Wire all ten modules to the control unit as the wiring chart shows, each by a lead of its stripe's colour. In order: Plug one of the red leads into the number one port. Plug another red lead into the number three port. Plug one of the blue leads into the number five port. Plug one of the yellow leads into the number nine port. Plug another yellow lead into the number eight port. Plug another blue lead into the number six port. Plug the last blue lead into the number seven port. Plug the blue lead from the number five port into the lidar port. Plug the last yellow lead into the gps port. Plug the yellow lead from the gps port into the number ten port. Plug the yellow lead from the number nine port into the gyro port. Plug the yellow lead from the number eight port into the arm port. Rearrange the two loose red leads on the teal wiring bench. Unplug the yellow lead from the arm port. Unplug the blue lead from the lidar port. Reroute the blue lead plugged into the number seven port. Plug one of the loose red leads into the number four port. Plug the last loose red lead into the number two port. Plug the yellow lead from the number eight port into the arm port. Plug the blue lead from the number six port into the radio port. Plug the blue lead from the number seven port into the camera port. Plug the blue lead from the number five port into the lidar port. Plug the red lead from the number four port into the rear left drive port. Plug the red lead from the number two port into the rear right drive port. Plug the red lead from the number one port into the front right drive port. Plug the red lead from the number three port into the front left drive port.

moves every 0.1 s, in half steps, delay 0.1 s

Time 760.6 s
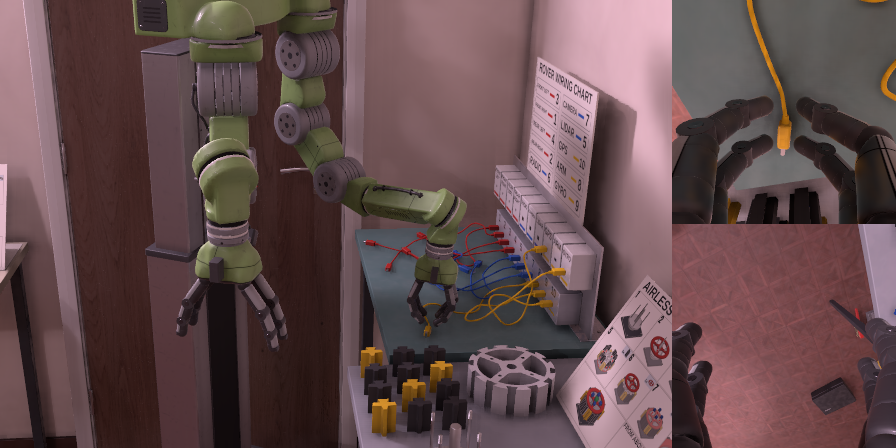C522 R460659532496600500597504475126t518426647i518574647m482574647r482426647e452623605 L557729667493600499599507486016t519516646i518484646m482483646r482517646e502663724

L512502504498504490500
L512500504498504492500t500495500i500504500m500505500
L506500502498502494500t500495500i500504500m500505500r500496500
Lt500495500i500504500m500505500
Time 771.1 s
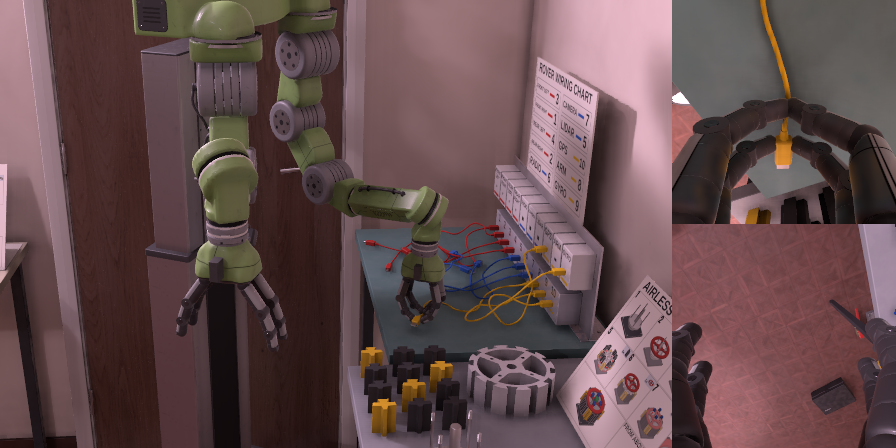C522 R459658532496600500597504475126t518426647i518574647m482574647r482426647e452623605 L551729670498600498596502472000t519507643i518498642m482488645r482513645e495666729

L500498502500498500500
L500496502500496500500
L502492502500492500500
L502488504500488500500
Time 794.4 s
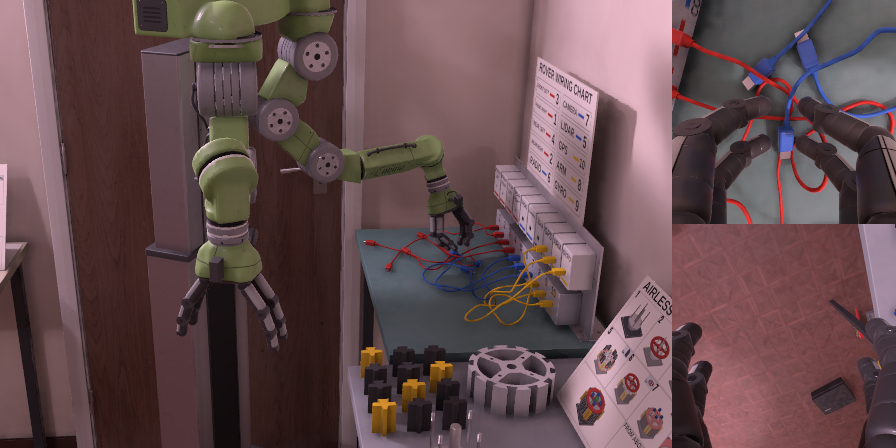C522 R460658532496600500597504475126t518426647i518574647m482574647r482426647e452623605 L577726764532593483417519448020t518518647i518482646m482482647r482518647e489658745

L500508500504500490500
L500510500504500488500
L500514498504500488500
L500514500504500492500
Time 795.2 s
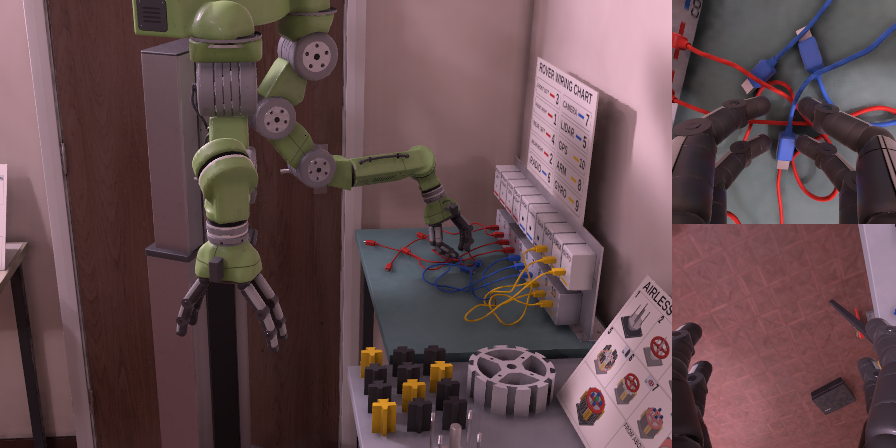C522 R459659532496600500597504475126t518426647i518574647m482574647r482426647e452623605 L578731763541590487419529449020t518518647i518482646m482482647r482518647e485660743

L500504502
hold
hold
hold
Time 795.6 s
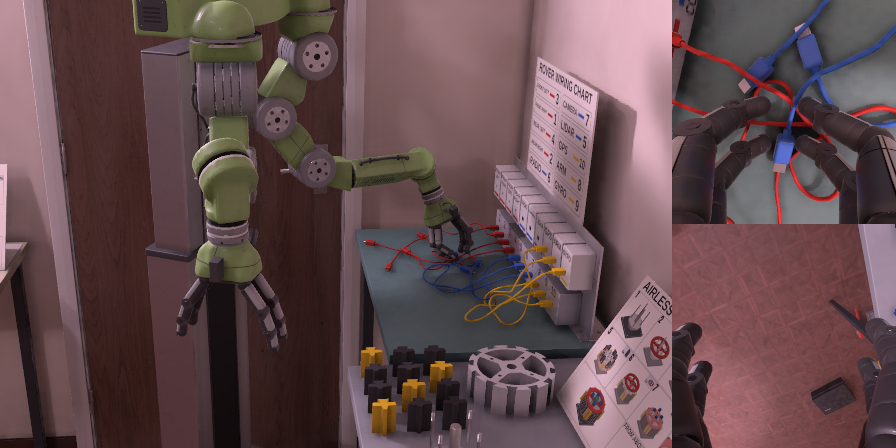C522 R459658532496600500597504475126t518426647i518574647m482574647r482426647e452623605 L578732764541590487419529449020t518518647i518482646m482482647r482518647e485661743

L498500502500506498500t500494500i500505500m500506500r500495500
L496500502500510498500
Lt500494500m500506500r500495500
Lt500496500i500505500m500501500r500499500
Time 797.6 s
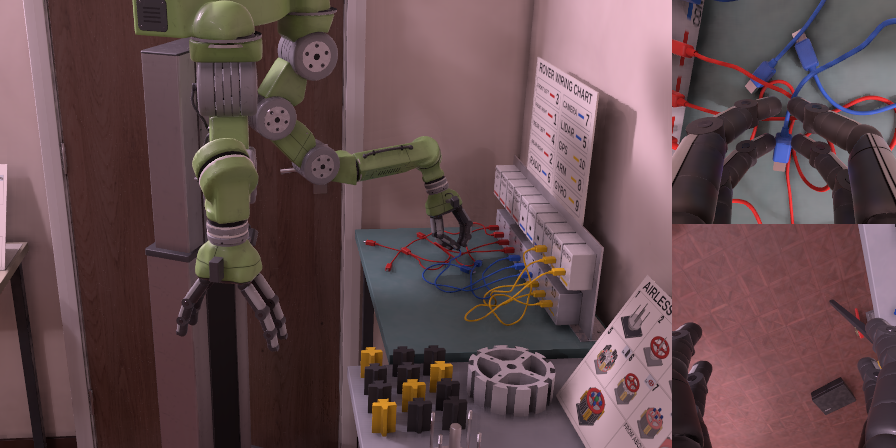C522 R459658532496600500597504475126t518426647i518574647m482574647r482426647e452623605 L578726764535592486415526455004t518510646i518490646m482486648r482514648e487659744

Lm500509497
L498498502500502502500r500490496
L498496502500506502500m500510496
L500492500500510502500m500511496r500489496
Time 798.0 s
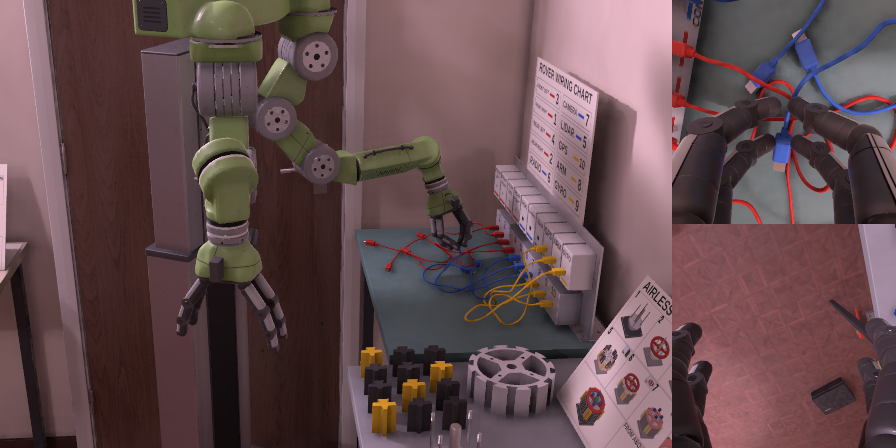C522 R459658532496600500597504475126t518426647i518574647m482574647r482426647e452623605 L577726764535593486414525455004t518510646i518490646m482486648r482514648e487659744

L500490500502512504500m500512496
L500486498504516506500r500488495
L498482496504522506500m500513495r500487495
L498476494504528506500
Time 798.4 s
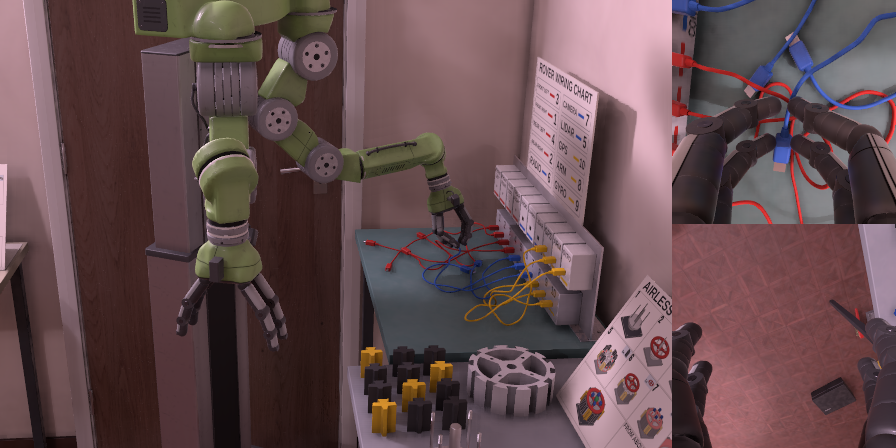C522 R459658532496600500597504475126t518426647i518574647m482574647r482426647e452623605 L577724764531594484410524463004t518510646i518490646m482486648r482514648e490658745

L496474494506530508500m500514494r500486494
L498472494508532510500m500515494
L500472492508534510500r500485494
L500472492508536508500m500516493
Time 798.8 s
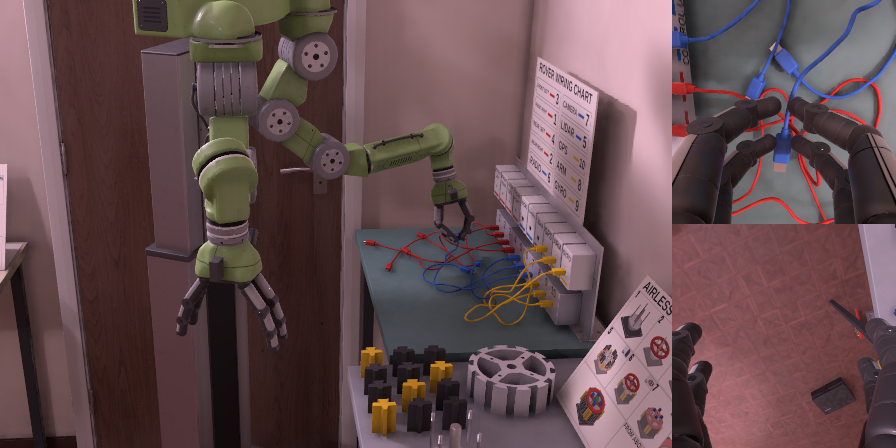C522 R459658532496600500597504475126t518426647i518574647m482574647r482426647e452623605 L577718763521596484403519488004t518510646i518490646m482486648r482514648e495655747

L500474490508536506500r500484493
L502476490508536506500m500517493r500483493
L504478488506536506500
L506478488506536504500r500482492
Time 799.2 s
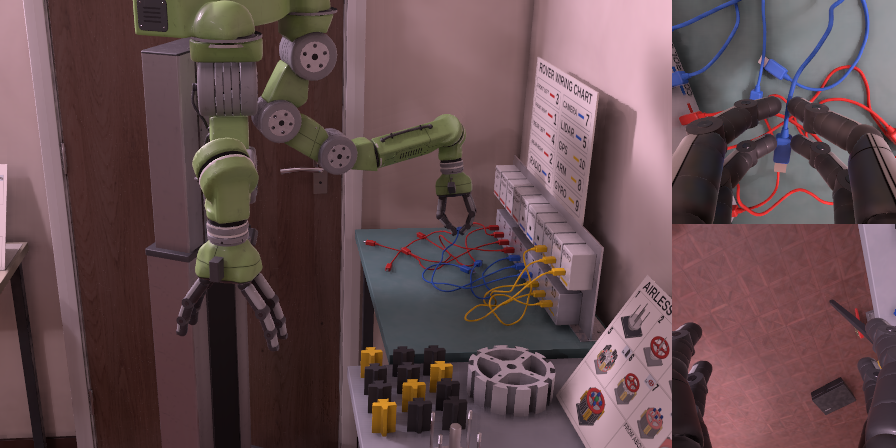C522 R459658532496600500597504475126t518426647i518574647m482574647r482426647e452623605 L577712762512598485402515515004t518510646i518490646m482487647r482514648e500652747

L506480486506536502500m500518492
L506482484506536502500r500481491
L506484484506536502500m500519492
L508482486506538502500r500480491
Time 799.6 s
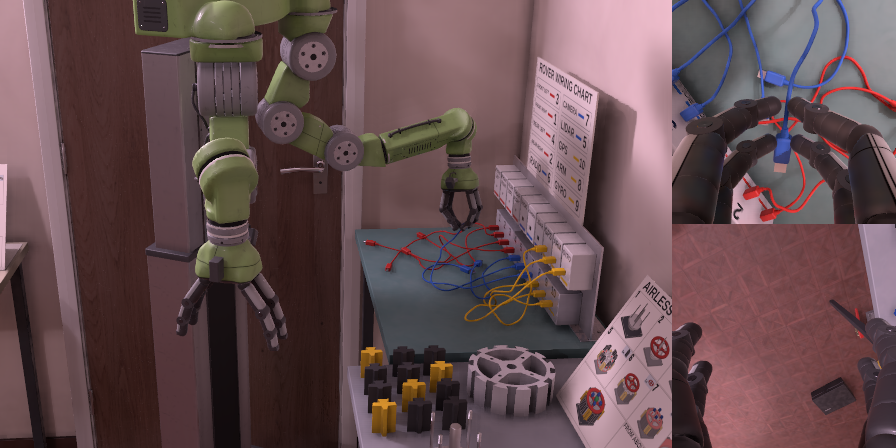C522 R459658532496600500597504475126t518426647i518574647m482574647r482426647e452623605 L579708759507599487410511541004t518510646i518490646m482487647r482513647e504650747

L508482486504538500500m500520491
L508482484504536500500m500521491
L508484484506536500500r500479490
L508484484506536500500m500522490
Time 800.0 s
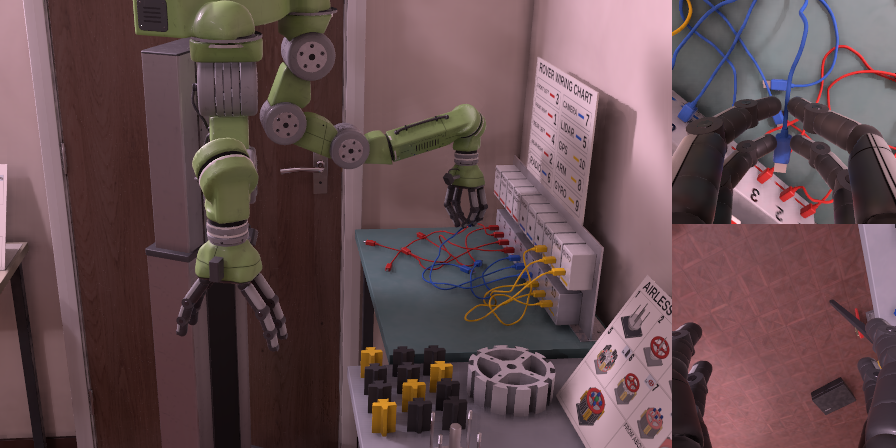C522 R459658532496600500597504475126t518426647i518574647m482574647r482426647e452623605 L581705757504599489422509562004t518510646i518490646m482487647r482513647e506649747

L506482484504536500500r500478489
L506482486504536498500
L508482486506536498500m500523489r500477489
L512484486506536498500
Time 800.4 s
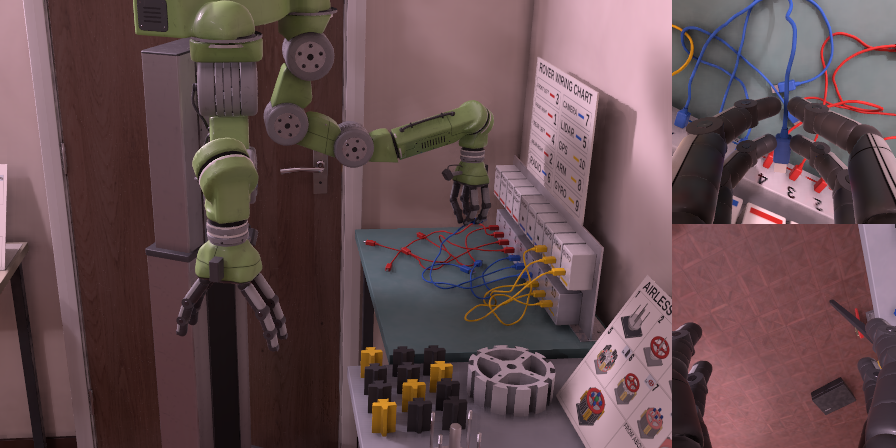C522 R459658532496600500597504475126t518426647i518574647m482574647r482426647e452623605 L584701753502600493444507583004t518510646i518490646m482487647r482513647e510648745

L518484486504536498500m500524489r500476489
L530488489504532498500
L538492493502524498500m500525488r500476488
L538496497502514498500r500475488
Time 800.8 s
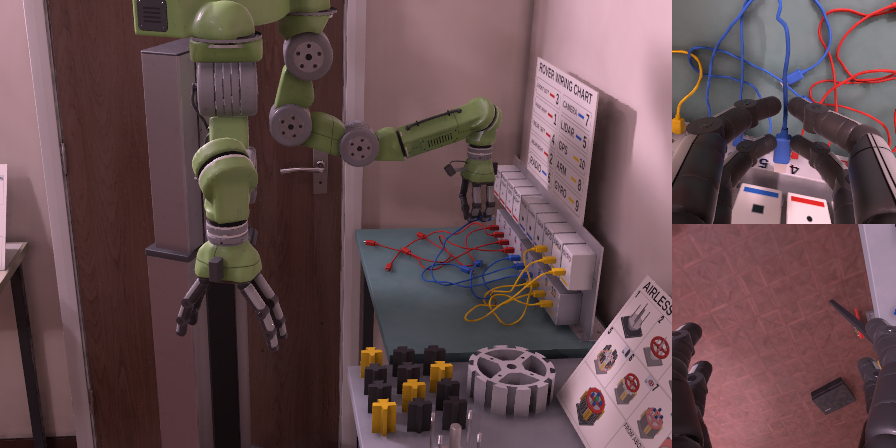C522 R459658532496600500597504475126t518426647i518574647m482574647r482426647e452623605 L590698750502600497466504594004t518510646i518490646m482487647r482513647e516646744

L532500501m500526488
L526502504r500474487
L520502504m500527487
L514500504
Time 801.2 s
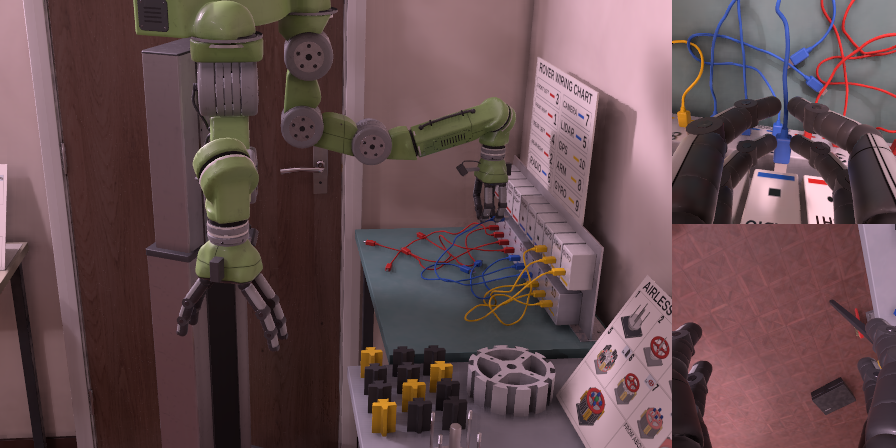C522 R460658532496600500597504475126t518426647i518574647m482574647r482426647e452623605 L598698750502600497470503595004t518510646i518490646m482487647r482513647e522645744

L508500502r500473486
L506498502m500528486
L504500502r500472486
hold
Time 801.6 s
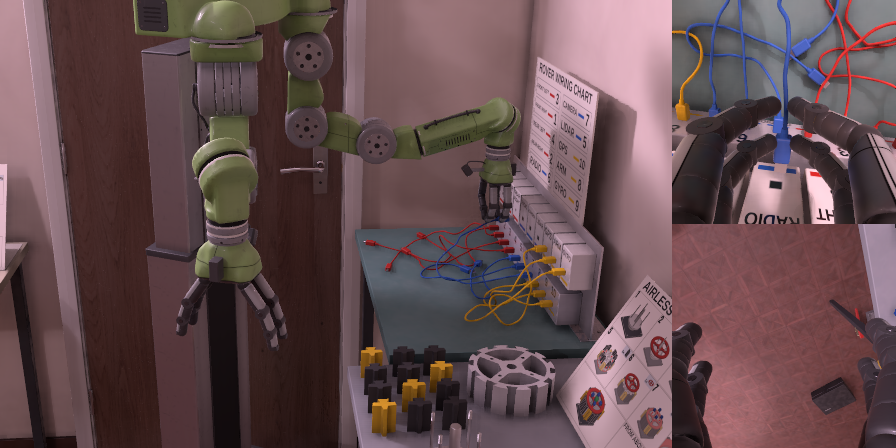C522 R459658532496600500597504475126t518426647i518574647m482574647r482426647e452623605 L600698750502600497470503595004t518510646i518490646m482487647r482513647e523645744

Lm500529485r500471485
hold
Lm500530485e500512502
Lm500530484r500470484
hold
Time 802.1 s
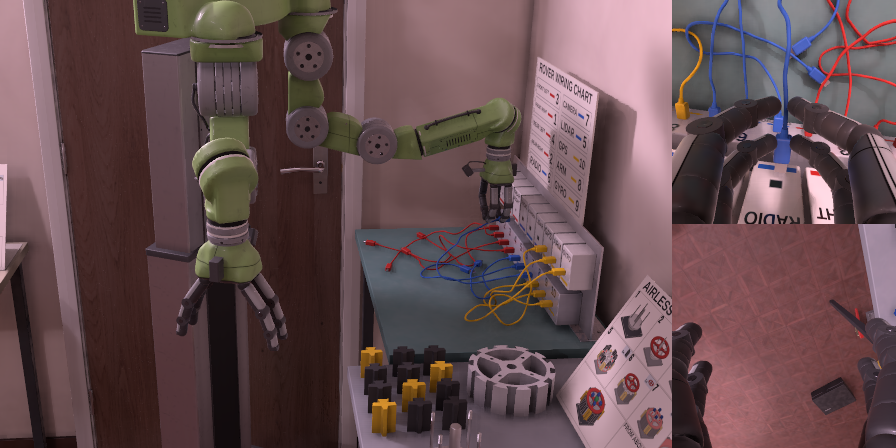C522 R459658532496600500597504475126t518426647i518574647m482574647r482426647e452623605 L600698750503600497470504595004t518510646i518490646m482487647r482513647e523646744

Lm500531484r500469484
L500498502m500531483
L502498502498502502500r500469483
L506498502498504504500m500532483r500468483
L510498504498506506500
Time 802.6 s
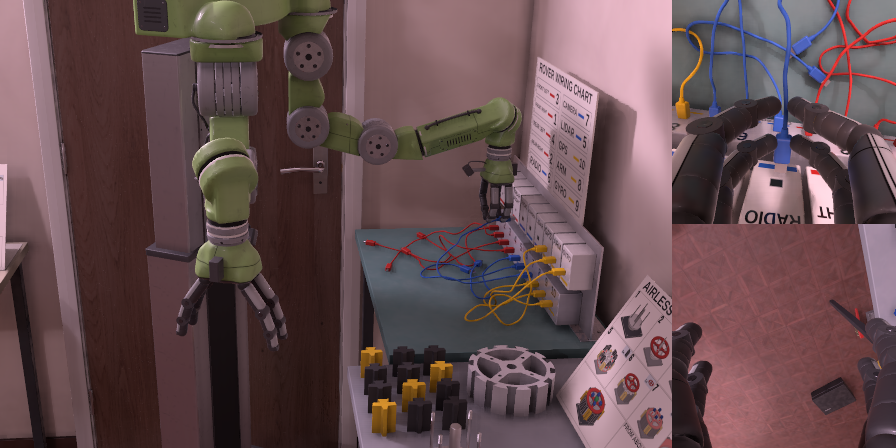C522 R459658532496600500597504475126t518426647i518574647m482574647r482426647e452623605 L601698750502600497471504596004t518510646i518490646m482487647r482513647e524645744

L514498504498506506500m500532482r500467482
L514498504498504506500m500533482
L510500504
L504498504m500533481r500466481
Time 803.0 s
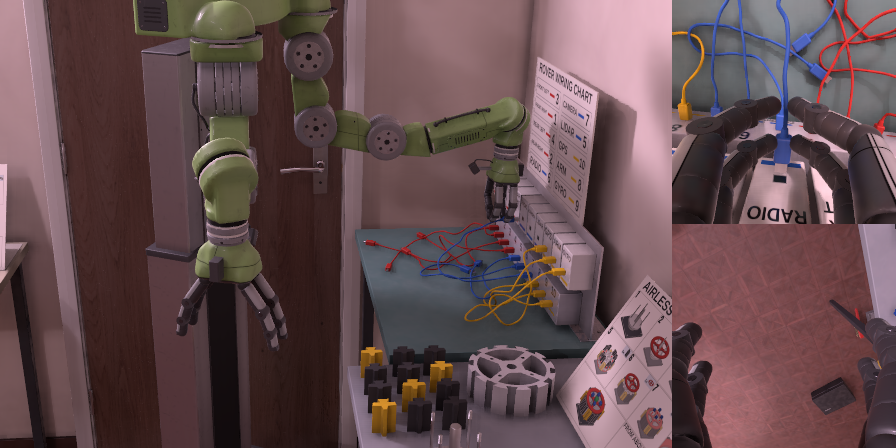C522 R460658532496600500597504475126t518426647i518574647m482574647r482426647e452623605 L604698750497600495474504597004t518510646i518490646m482487647r482513647e530642745

Lm500534481
L498498502
Lm500534480r500465480
hold
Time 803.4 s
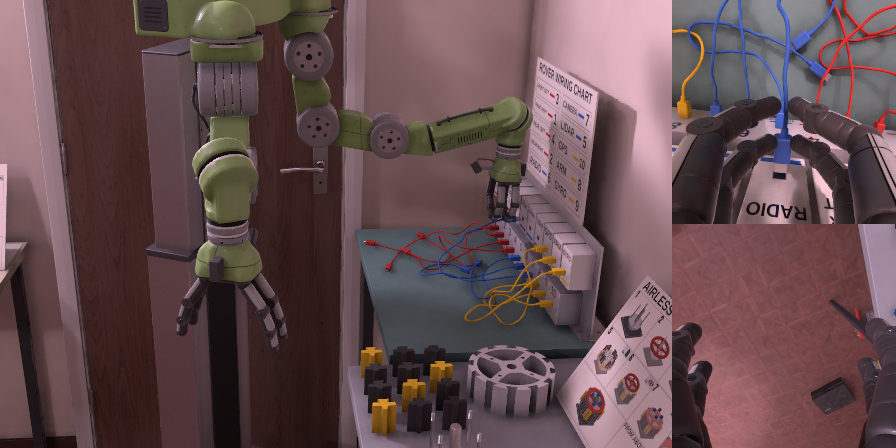C522 R459658532496600500597504475126t518426647i518574647m482574647r482426647e452623605 L604698751497600495474504597004t518510646i518490646m482487647r482513647e530642745

Lm500535480
L502498500r500464479
L504498500m500535479
L504498500m500536479
L504498502
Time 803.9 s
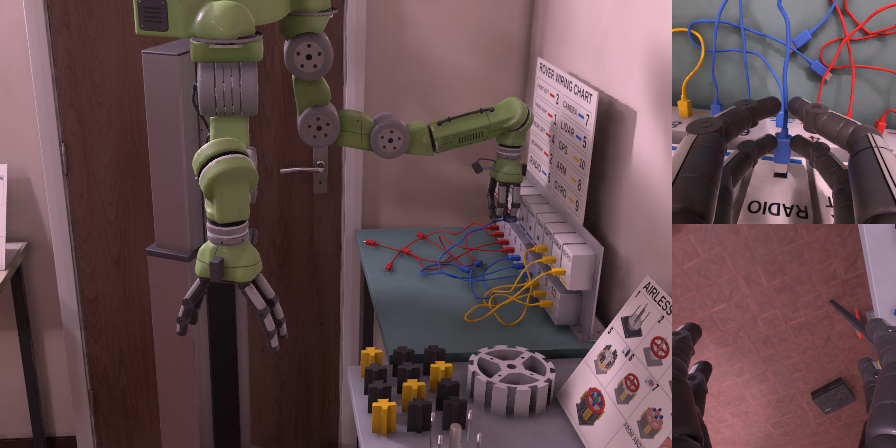C522 R460658532496600500597504475126t518426647i518574647m482574647r482426647e452623605 L605698750497600495474504597004t518510646i518490646m482487647r482513647e531642745

L504498502
L504498504
Lm500536478
L500500502
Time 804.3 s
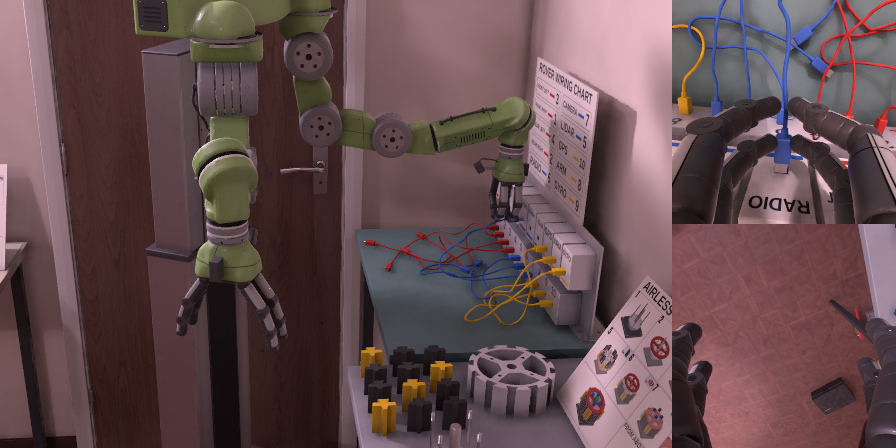C522 R459658532496600500597504475126t518426647i518574647m482574647r482426647e452623605 L606698751497600495474504597004t518510646i518490646m482487647r482513647e532641745

hold
Lr500464478
L500498502
Lt500496500i500504500m500515493r500485493
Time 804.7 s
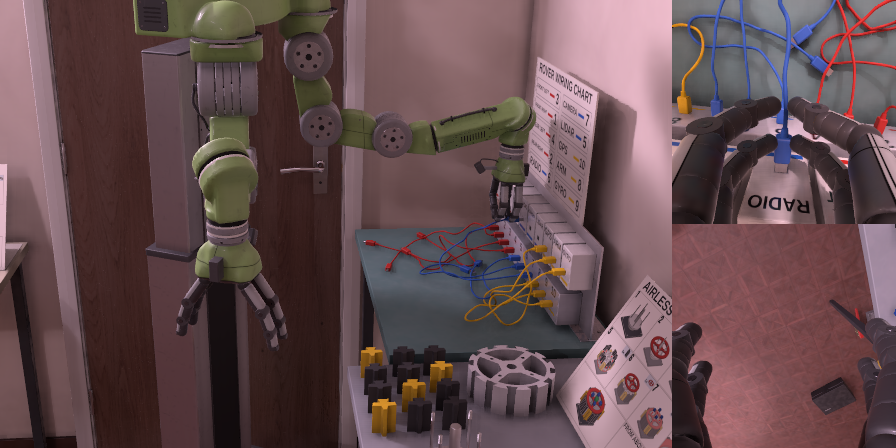C522 R459658532496600500597504475126t518426647i518574647m482574647r482426647e452623605 L606698751497600495474504597004t518510646i518490646m482487647r482513647e532641745

L502498502m500506498r500494498
L504498502502500498500t500496500i500504500m500503499r500497499
L506498504502500496500t500499499i500502499m500505498r500495498
L506500504t500491495i500514493m500518492r500482492
